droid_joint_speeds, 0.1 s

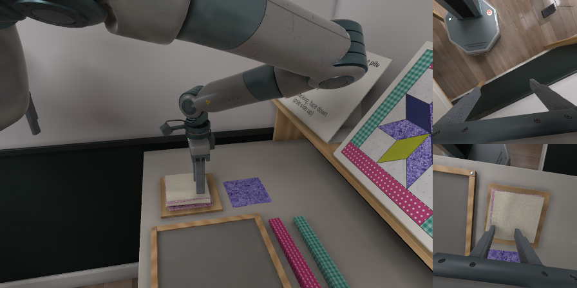R joints 63 53 -105 116 -123 66 -38, 436 -289 63, -1 0 -100, 94 33 -1, 50. L joints 25 43 -34 128 55 -115 54, 443 277 193, 0 0 -100, 0 100 0, 128. Torso joints 859. Base. Camera -222 -438 598, 85 13 -51, 15 -99 1

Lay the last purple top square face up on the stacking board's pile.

[0.04, 0.35, -0.01, -0.17, 0.17, -0.21, -0.60, 0.56, 0.00, 0.00, 0.00, 0.00, 0.00, 0.00, 0.00, 0.00, -0.001, 0.000, 0.000, 0.00]
